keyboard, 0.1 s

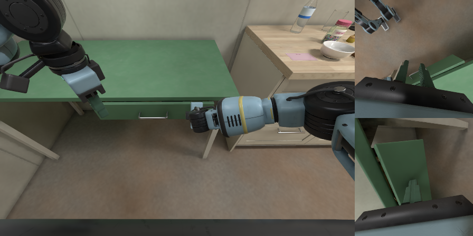R 81 499 444, 0 65 76, 1 76 -65, 0. L -205 258 240, 1 100 -1, -72 1 70, 28. Base. Head 0 51. Camera 1246, 0 78 63, 100 0 0

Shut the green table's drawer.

R> w1
